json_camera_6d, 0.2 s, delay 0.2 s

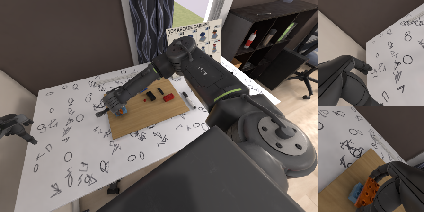R -223 20 635, 0 58 81, -47 -72 51, 58, tips 13 6 105, 20 76 105, 5 76 105, -8 35 47, -18 35 43. L -441 88 403, 0 58 81, 68 60 -42, 81, tips 12 8 104, 20 -86 105, 5 -87 105, -9 -34 55, -18 -33 50. Base. Head -33 55. Camera 1283, 0 -58 -82
{"right": {"position": [-0.223, 0.020, 0.635], "rotation": [-0.885, 0.380, -0.269, -0.466, -0.721, 0.513], "gripper": 0.058, "thumb": [0.013, 0.006, 0.105], "index": [0.020, 0.076, 0.105], "middle": [0.005, 0.076, 0.105], "ring": [-0.008, 0.035, 0.047], "little": [-0.018, 0.035, 0.043]}, "left": {"position": [-0.441, 0.088, 0.403], "rotation": [0.730, -0.555, 0.399, 0.683, 0.596, -0.422], "gripper": 0.081, "thumb": [0.012, 0.008, 0.104], "index": [0.020, -0.086, 0.105], "middle": [0.005, -0.087, 0.105], "ring": [-0.009, -0.034, 0.055], "little": [-0.018, -0.033, 0.050]}, "base": [0.000, 0.000, 0.000], "head": [-0.580, 0.953]}

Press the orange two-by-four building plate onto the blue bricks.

{"right": {"position": [-0.194, -0.003, 0.619], "rotation": [-0.885, 0.379, -0.269, -0.465, -0.721, 0.513], "gripper": 0.043, "thumb": [0.015, 0.038, 0.098], "index": [0.019, 0.059, 0.105], "middle": [0.005, 0.059, 0.103], "ring": [-0.008, 0.035, 0.047], "little": [-0.018, 0.035, 0.043]}, "left": {"position": [-0.441, 0.088, 0.403], "rotation": [0.730, -0.555, 0.399, 0.683, 0.596, -0.422], "gripper": 0.081, "thumb": [0.013, 0.008, 0.104], "index": [0.020, -0.085, 0.105], "middle": [0.005, -0.087, 0.105], "ring": [-0.009, -0.034, 0.055], "little": [-0.018, -0.033, 0.050]}, "base": [0.000, 0.000, 0.000], "head": [-0.580, 0.953]}
